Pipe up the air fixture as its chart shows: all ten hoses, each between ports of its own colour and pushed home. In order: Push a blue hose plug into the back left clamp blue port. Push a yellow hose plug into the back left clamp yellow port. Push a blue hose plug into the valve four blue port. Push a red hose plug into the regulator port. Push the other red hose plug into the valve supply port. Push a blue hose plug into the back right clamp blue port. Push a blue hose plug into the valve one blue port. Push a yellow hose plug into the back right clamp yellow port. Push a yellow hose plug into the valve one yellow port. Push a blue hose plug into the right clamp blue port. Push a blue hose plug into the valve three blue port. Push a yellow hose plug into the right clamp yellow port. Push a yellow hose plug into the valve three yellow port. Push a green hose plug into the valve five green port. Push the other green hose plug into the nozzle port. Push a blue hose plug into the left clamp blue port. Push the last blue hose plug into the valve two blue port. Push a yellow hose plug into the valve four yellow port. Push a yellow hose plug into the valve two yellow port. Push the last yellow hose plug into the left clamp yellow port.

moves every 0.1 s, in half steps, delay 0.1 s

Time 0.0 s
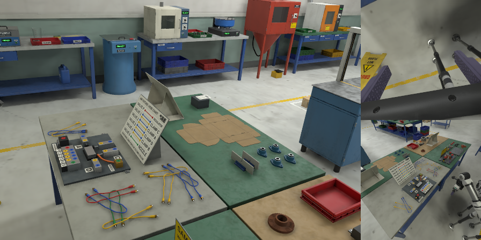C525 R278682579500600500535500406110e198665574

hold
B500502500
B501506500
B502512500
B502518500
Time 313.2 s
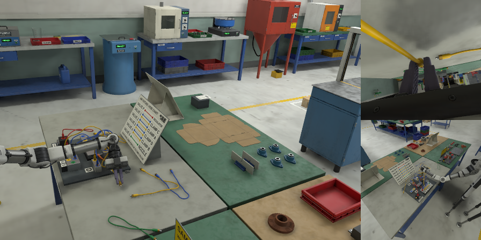C525 R435736570529566431592500539011e340705567

R493396514506492489500
R491408515515494483500
R492420516523496477500
R492434516527498476500
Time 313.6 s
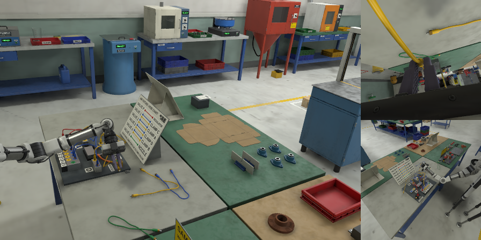C525 R434719573538568438590489542011e333702571

R492442516527500476500
R491450515529502477500
R489454515530504479500e468490511
R487458516531506481500
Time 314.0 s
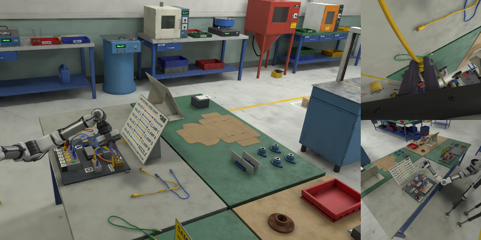C525 R432707576550573452586466537011e326702573

R485460517531506481500
R487466516531508481500
R486468519532508483500
R484470520531510485500
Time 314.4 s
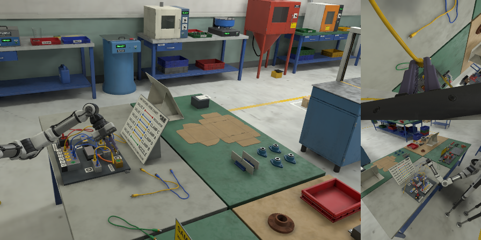C525 R429699580557575466582448524011e321701574

R482470520531510487500
R484472520532510489500
R484474520535510490500
R484476520536512492500e476484510
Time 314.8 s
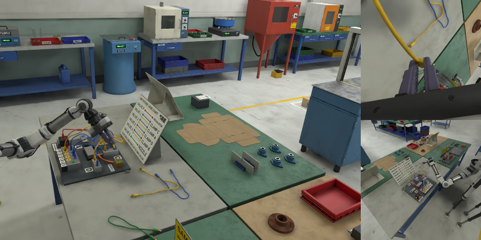C525 R425693584563576481577437502011e317699576

R484478520534514493500e476484510
R485480521533514495500
R487482521533514495500
R487486521533516497500
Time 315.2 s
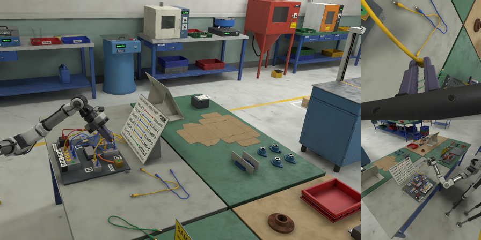C525 R422688588564576493574436479011e313696577

R486488519533516497500
R486492519532516500500
R485494517530516500500
R486496514527514502500
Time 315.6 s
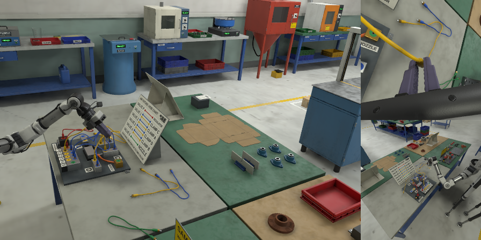C525 R419687592565576503570442457011e309694578

R491498510518510501500e484488504
R496500506509506501500e491490504
R499500503
hold
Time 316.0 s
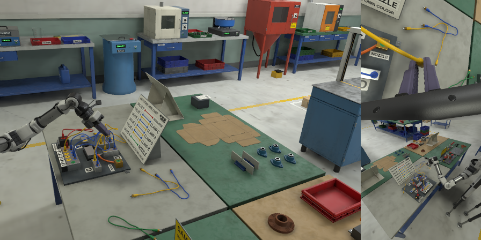C525 R418686594564576506568447449011e307693579

hold
hold
B495500500
B483500500
B467500500
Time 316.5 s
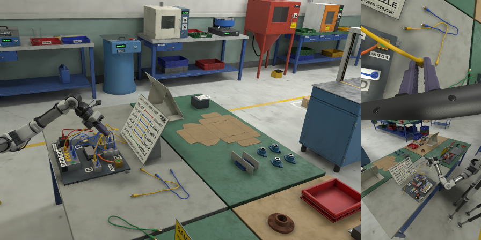C525 R415687592564577506568447449011e305693578

B453500500
R495494498502500499500 B447500500
B451500500
B464500500
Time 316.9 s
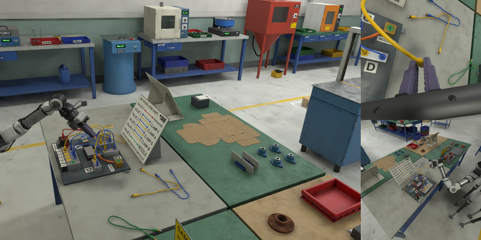C525 R396686585565576506567447449011e287693571

B482500500
hold
hold
hold
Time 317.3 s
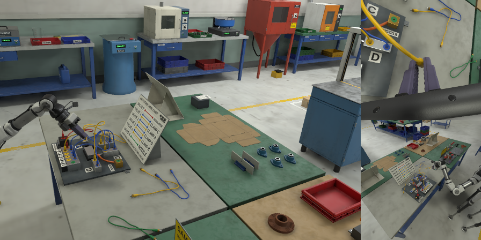C525 R394687584564576506568447449011e282693569

hold
hold
hold
hold
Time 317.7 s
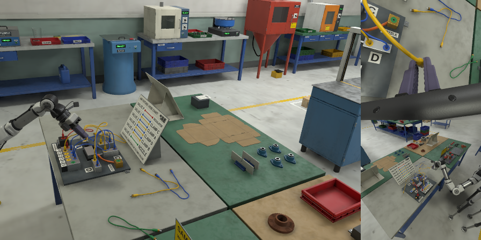C525 R394686584564576506568447449011e283693569

hold
R480502508507502501500
R456506520516506502500
R429512534525510503500
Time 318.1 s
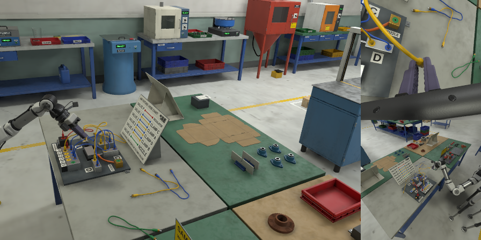C525 R388687587564576510567452443011e279693569

R413518540530512505500
R405528548534514508500e414520475
R406534554534514510500e414520471
R413542558532514510500e422522468
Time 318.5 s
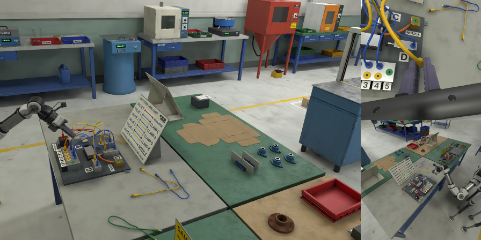C525 R369693596562576522562470428011e263698564

R421548561531514511500e434524467
R440558564529516512500e450524469
R456568570526516511500e467522473
R468580569522514510500e479524474
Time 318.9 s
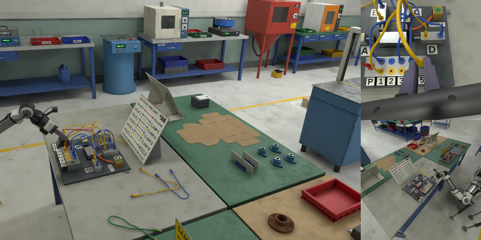C525 R358705610559575530555490417011e252703557

R472586563517510510500e486528476
R481592549514508507500e491534473
R488594533510506504500e495536472
R494580516
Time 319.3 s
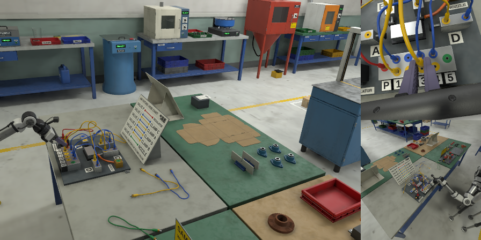C525 R354722618557575533551499414011e250709552

R497558503
R499530498
R500510500
hold
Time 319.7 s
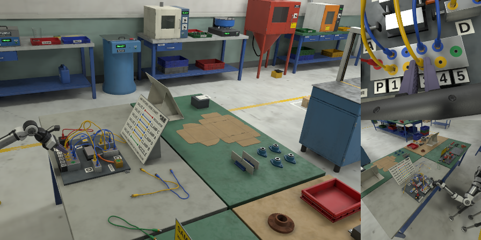C525 R354729619557575533551500414011e250713549

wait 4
R503498501
hold
R500500500
hold
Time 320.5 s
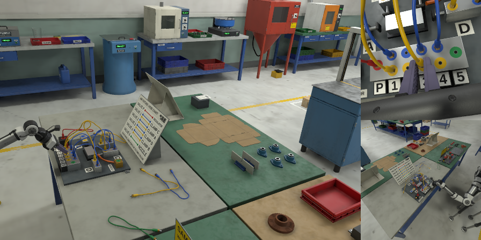C525 R354729619557575533551500414011e251713549

hold
hold
R503508501
R504516500
R504518500
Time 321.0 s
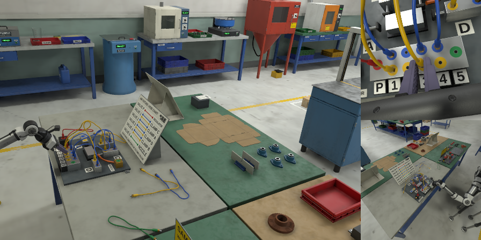C525 R355731619557575533551500414011e251714549

R502514499
R500510500
R500510500
R500512500
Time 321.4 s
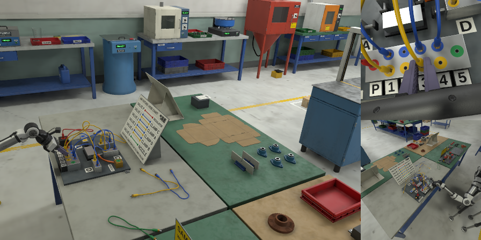C525 R355733619557575533551500414011e251715548

R500514500
R500516500
R502518499
R502520499
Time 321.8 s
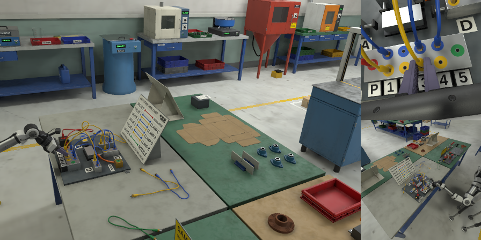C525 R355734619558574534551500414011e251716547

R502522499
R500518500
R501518502
R501520502
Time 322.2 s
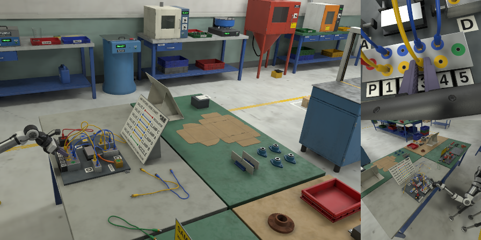C525 R355735619558574534551500414011e251716546

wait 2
R500514500
R500508500
R501502502
R501498502
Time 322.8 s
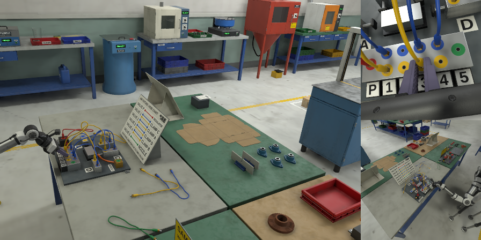C525 R355735619558574534551500414011e252716547

hold
R500498500
hold
hold
R500500500
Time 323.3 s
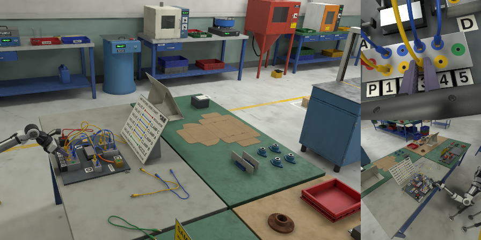C525 R355735619557576533551500414011e252716547

R500500500500500500514e495494504
R500500500500500500510
hold
hold
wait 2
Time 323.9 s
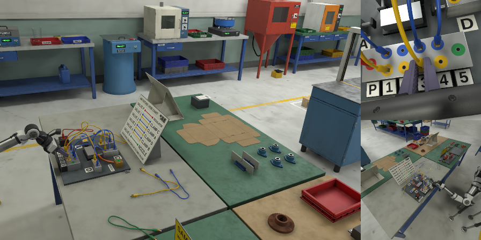C525 R355735619557576533551500414011e251715548

hold
hold
R497498499
R489488494
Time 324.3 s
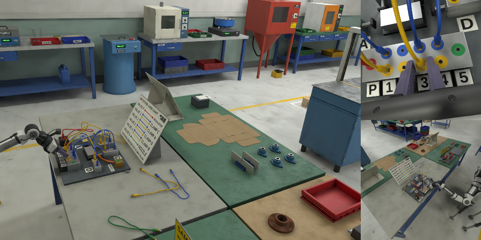C525 R355734618557576533551500414021e251715548

R480472489
R472454485
R466440481
R468434481
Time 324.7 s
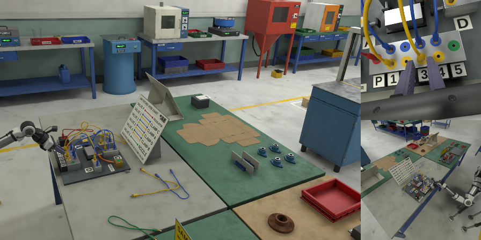C525 R349724615557575533551500414021e247713547

R473434483e475472508
R482446488
R489460494
R495480498
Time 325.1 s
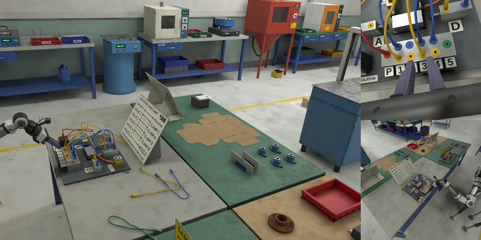C525 R345715613557575533551500414021e243709548

hold
hold
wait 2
R506492484505508502500
R515482468510514504500
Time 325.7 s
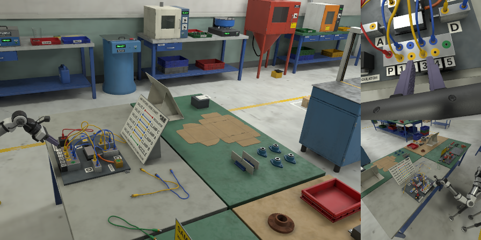C525 R346713611557575533548502412021e243708549

R527474450518522508500
R534472441521526509500
R537470433524530510500e499478513
R537470433524530510500e501474517
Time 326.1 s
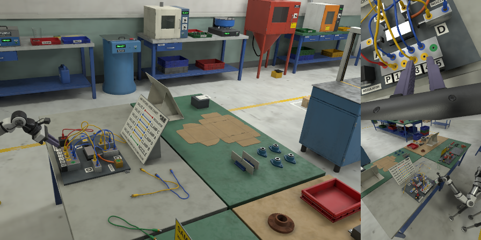C525 R352708601558574533533516407021e243706550

R538472435524530510500e504474520
R539476436524530510500
R539480438524530510500
R539482438524530510504
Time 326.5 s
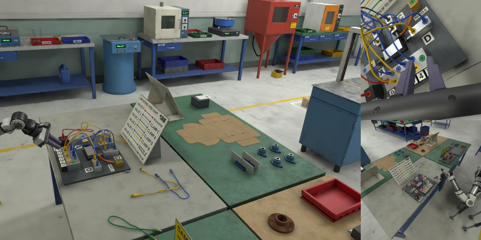C525 R360703588560573534512534407021e245701554

R540488440522530510500
R541494442524530510500
R543498443524530510497e525474524
R543500443524530510500e529472527
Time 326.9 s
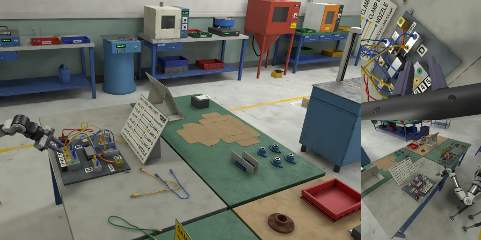C525 R368701576561572533489549413025e250696559

R544500445524530510500
R548502448524530510500
R548502450523530508500
R550502449523530508500
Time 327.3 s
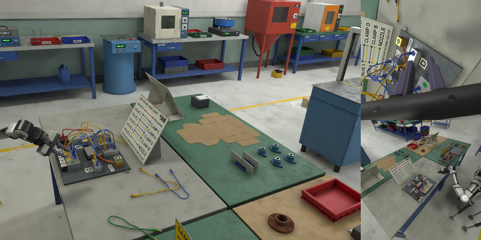C525 R378702565563571531469560427022e258691565

R551502451524530510500
R552500453524530510500
R551502455523530508500
R551502455523532508500e556464520
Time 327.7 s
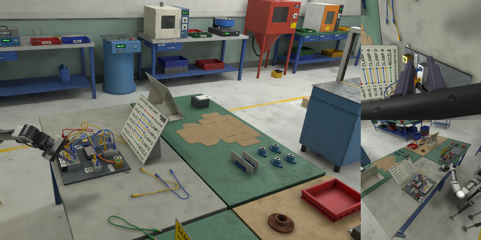C525 R390702554565570529449569449022e269686570

R551502455523532508500
R551504455523530508504
R553506456525530507500
R554506458525530507500
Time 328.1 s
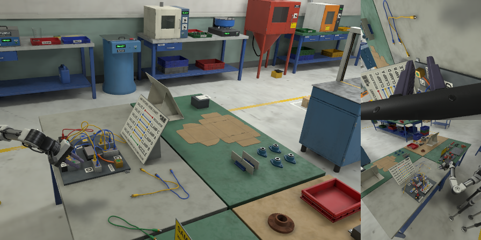C525 R399703546567570527437572470022e282679573

R555506460525530507500
R555506460523530508504
R557504459522530506497
R557504461524530505497
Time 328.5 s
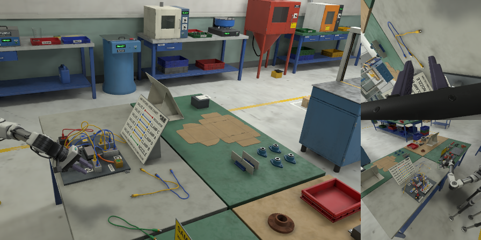C525 R412704537569569524429571499027e295673574

R556504462524532505500e559466495
R554504463524532505500e557464491
R554504463526530505500
R553508461526530505500
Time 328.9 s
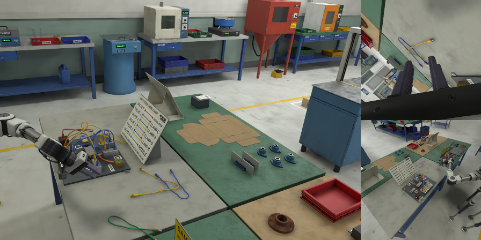C525 R422705531570568521429566524025e308666573

R550512460525530503500
R547512463523530503500
R546510464523530503500
R545508466525530503500
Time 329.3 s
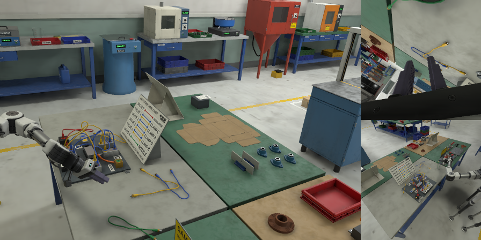C525 R432707523572567517435558549024e318662569

R545510466525530503500
R543510467525530503500
R543512467525530503500
R542514470524530501504
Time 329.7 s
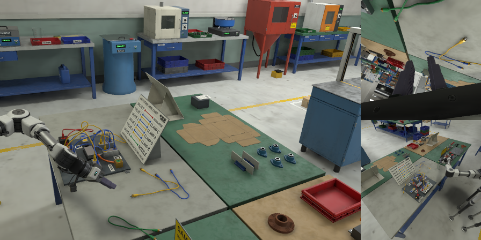C525 R441710516574566513447546571024e328658565

R543516469524530501500
R544518471524530501500
R544520471526530500500
R544524471526530500504
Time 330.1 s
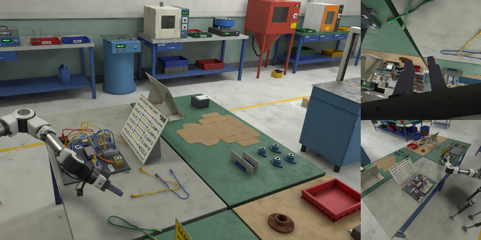C525 R450713511576564509463531588028e336656560

R546526470526532500497
R549528471523530499500
R553532471525530498500
R559540471525530498500
